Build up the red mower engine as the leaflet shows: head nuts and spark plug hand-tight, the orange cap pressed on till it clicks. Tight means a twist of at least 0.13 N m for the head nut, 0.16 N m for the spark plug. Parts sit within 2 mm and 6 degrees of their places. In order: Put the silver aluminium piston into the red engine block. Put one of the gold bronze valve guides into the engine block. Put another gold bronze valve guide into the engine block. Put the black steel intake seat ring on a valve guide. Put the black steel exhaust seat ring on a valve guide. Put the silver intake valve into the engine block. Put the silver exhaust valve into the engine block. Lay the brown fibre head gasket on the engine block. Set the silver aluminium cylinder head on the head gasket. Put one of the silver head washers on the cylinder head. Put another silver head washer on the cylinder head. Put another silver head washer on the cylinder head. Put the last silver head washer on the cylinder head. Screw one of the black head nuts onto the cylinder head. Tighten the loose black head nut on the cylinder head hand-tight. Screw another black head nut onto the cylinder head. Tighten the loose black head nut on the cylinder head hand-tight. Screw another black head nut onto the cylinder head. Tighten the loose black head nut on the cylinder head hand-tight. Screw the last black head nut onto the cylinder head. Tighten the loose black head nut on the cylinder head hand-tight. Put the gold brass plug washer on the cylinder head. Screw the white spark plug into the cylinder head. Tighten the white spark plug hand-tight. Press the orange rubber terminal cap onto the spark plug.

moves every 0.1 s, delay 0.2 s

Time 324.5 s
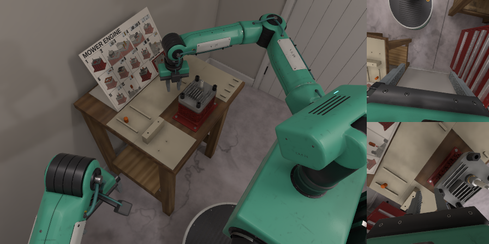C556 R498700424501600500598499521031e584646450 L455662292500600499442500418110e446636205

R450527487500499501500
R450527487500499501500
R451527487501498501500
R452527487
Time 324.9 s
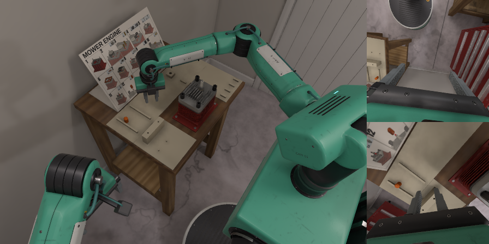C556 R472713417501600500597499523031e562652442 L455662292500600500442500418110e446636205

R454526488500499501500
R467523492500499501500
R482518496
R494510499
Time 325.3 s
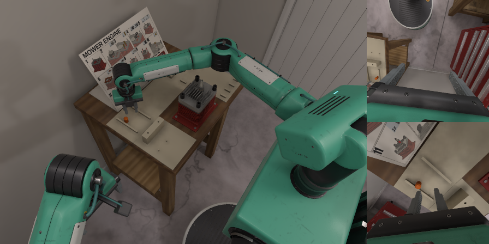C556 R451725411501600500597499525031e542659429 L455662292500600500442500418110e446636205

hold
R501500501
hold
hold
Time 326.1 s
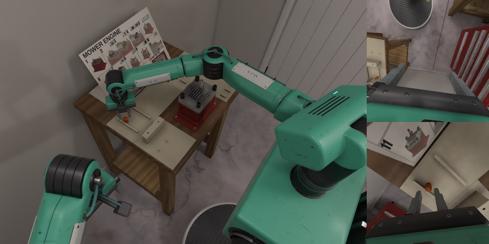C556 R445731410500600500597500526031e537662424 L455662292500600500442500418110e446636205

hold
hold
R502504499
R503510498
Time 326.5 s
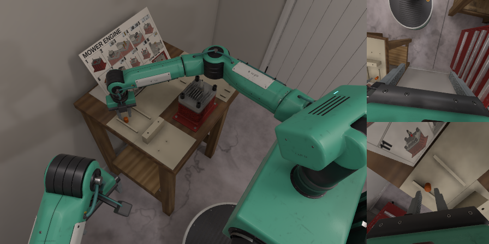C556 R446730410500600500597500525031e537662425 L455662292500600500442500418110e446636205

R503514499
R502513500
R502509500
R502504500
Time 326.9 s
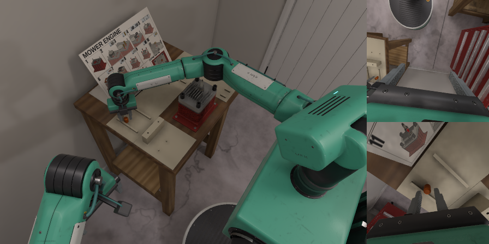C556 R446735410500600500597500526031e537664424 L455662292500600500442500418110e446636205

R502501500
R501500500500500500469
hold
hold
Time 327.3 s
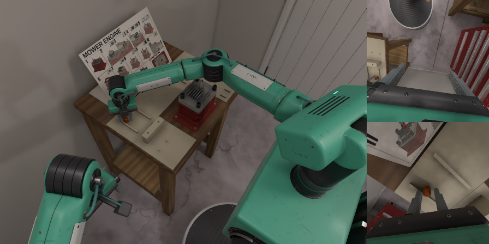C556 R446737410500600500597500526031e537666424 L455662292500600500442500418110e446636205

R502499500
hold
hold
R501493500
R504485501
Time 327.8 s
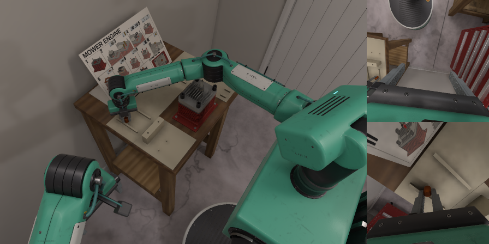C556 R446737410500600500597500526018e537666424 L455662292500600500442500418110e446636205

R515478503e512486512
R528473507
R541469510500500500500
R550466513
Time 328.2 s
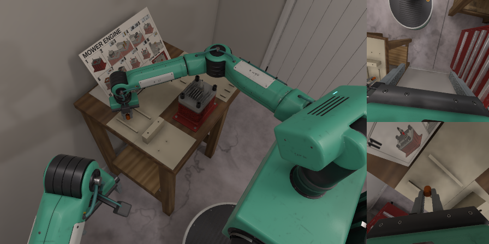C556 R450731411500600500597500526018e540662427 L455662292501600500442500418110e446637205

R554467513
R554468512
R554467513
R553466513
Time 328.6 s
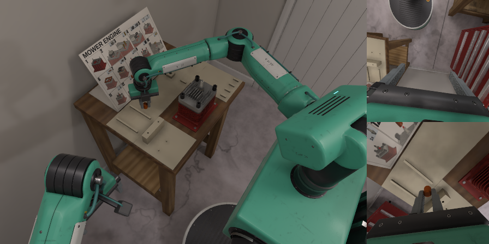C556 R471717416499600501597500525018e558654440 L455662292500600500442500418110e446637205

R554467513
R555467513
R554468513e553487509
R554469513500501500500e552487505
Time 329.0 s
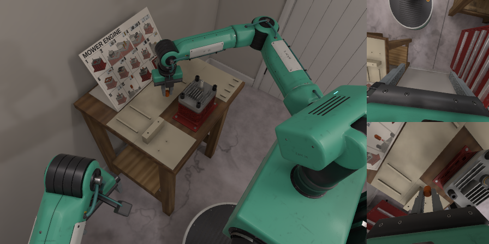C556 R494703422500600500597500525018e581648449 L455662292500600500442500418110e446637205

R555470513
R553474512500500499500
R542486510
R529498507
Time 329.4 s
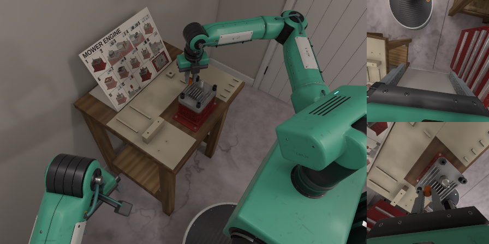C556 R515691427499600501597501524018e605643452 L455662292500600500442500418110e446637205

R515501503
hold
hold
hold
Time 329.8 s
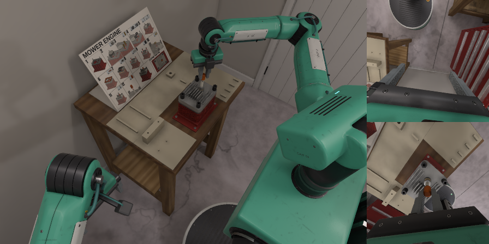C556 R528688431500600500597500525018e618644451 L455662292500600500442500418110e446637205

hold
hold
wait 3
R500504499
R500509499
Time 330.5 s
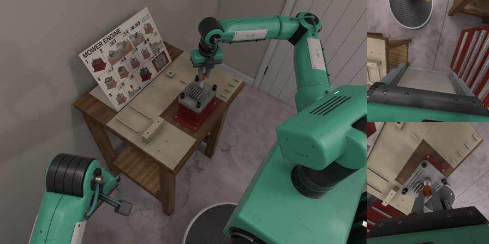C556 R528688430500600500597500525018e618644451 L455662292500600500442500418110e446637205

R501508499
R501505499
R501504499
R501504499
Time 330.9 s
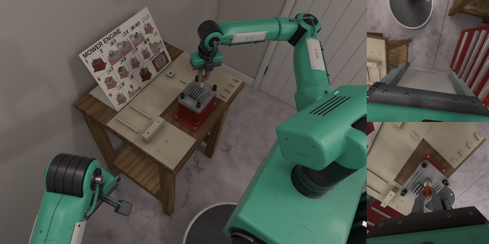C556 R528691430500600500597500525018e618645451 L455662292500600500442500418110e446637205

hold
hold
hold
R501502499
R501505499
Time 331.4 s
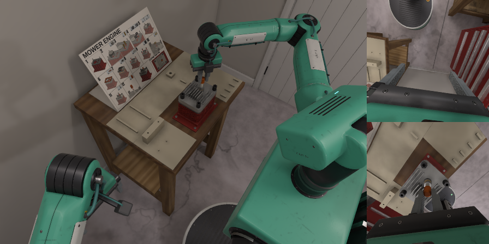C556 R528693430500600500597500525018e618645451 L455662292500600500442500418110e446637205

R500506500
R500505500
R501505499
R501506499
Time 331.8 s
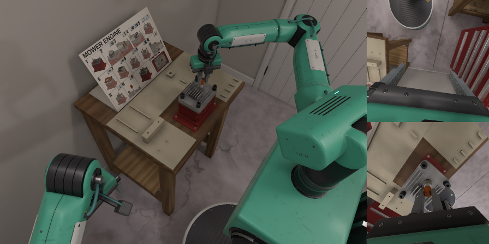C556 R528694430500600500597500525018e618646451 L455662292500600500442500418110e446637205

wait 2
R501502499
R501499499
R501498499
hold
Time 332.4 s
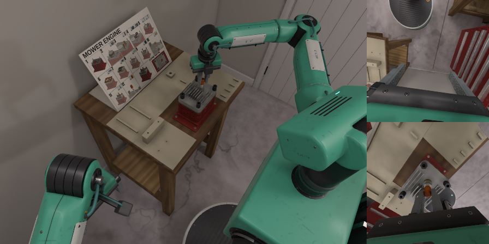C556 R528695430500600501597500525018e618646451 L455662292500600500442500418110e446637205

hold
hold
R501498499500500500515
R501498499500500500510
hold
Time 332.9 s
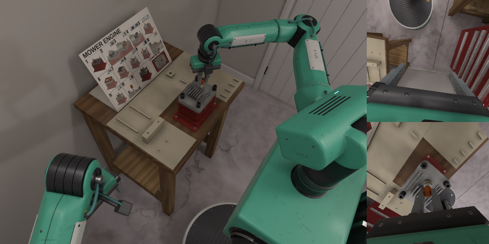C556 R528695430500600500597500525018e619646451 L455662292500600500442500418110e446637205

hold
hold
hold
R501493499
R501486499
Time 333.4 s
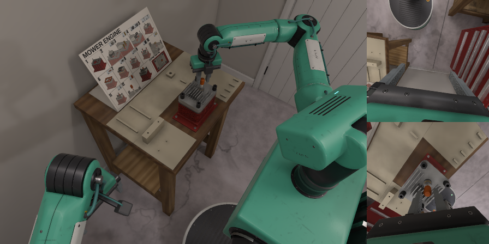C556 R528694430500600500597500525028e618646451 L455662292500600500442500418110e446637205

R501482499
R504480498500500500540
R519476493500500500540e513491497
R536471487500500500540
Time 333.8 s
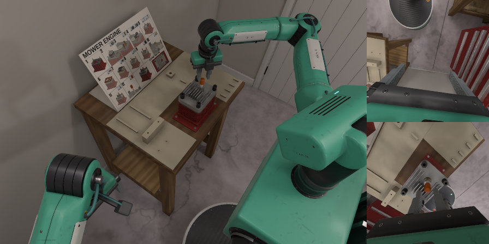C556 R528688430500600500597500525028e618645451 L455662292500600500442500418110e446637205

R545471484500500500521
R546474483
R537481487
R526487491
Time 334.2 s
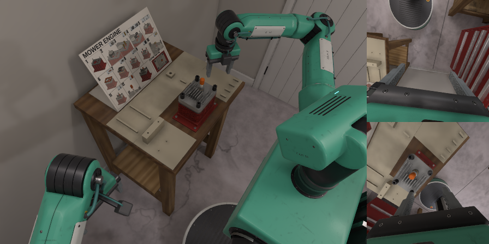C556 R543677425499600501597500525070e629642449 L455662292500600500442500418110e446637205

R514493495
hold
hold
hold
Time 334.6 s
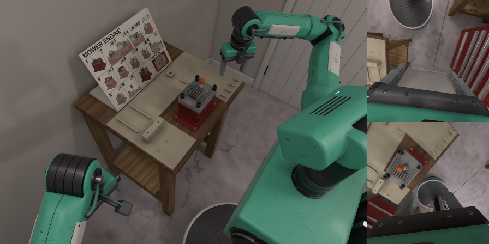C556 R553672422500600500597500525070e638643446 L455662292500600500442500418110e446637205

hold
hold
hold
hold
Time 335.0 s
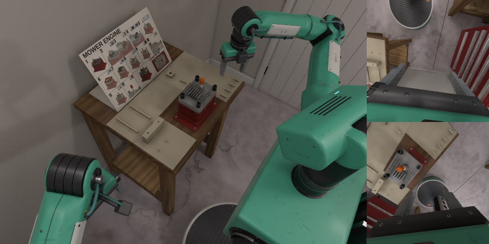C556 R553672422500600500597500525070e638643446 L455662292500600500442500418110e446637205

hold
hold
hold
hold
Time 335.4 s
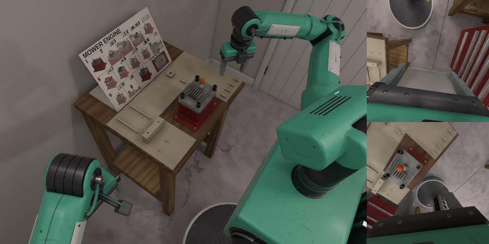C556 R553672422500600500597500525070e638643446 L455662292500600500442500418110e446637205

done
